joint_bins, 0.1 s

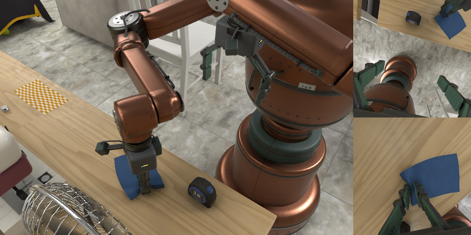R joints 76 48 -61 95 80 -95 94, 674 -171 772, -1 -2 -100, -54 -84 2, 14. L joints 104 29 -58 97 -81 105 -87, 425 -75 984, 0 0 -100, 0 -100 0, 138. Torso joints 257. Camera 971 173 1466, -56 -43 -71, -61 80 -1

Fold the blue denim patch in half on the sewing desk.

128 128 128 128 128 128 128 26 128 128 128 128 128 128 128 255 128
